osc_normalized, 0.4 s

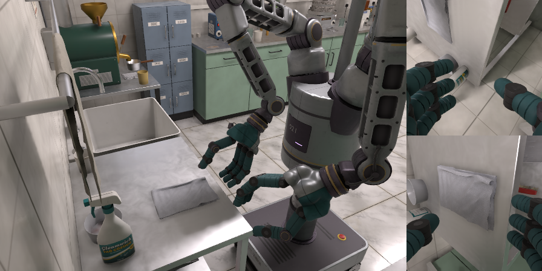R 585 21 952, 70 0 -71, -71 -1 -70, 127, tips 0 -79 232, 37 76 235, 0 76 234, -37 76 234. L 634 350 1037, 64 -45 -63, -8 77 -63, 70, tips 0 51 232, 37 -48 235, 0 -48 235, -37 -48 234. Camera 1034 856 1695, -36 -78 -52, -91 42 0

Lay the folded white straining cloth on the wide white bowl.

[-0.060, -0.001, -0.270, 0.001, -0.036, -0.005, -0.26, 0.000, 0.000, 0.000, 0.000, 0.000, 0.000, 0.000, 0.000, 0.000, 0.000, 0.000, 0.000, 0.000, 0.000, 0.000, 0.000, 0.000, 0.000, 0.30, 0.000, 0.000, 0.000, 0.000, 0.000, 0.000, 0.000, 0.000, 0.000, 0.000, 0.000, 0.000]
